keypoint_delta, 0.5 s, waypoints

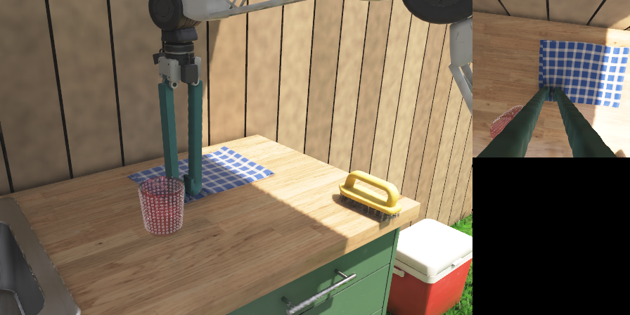R -121 461 958, 0 100 0, 80 0 59, 12. Camera 491, 0 37 93, 100 -1 0

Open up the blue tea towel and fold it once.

R499500500511501507491501493
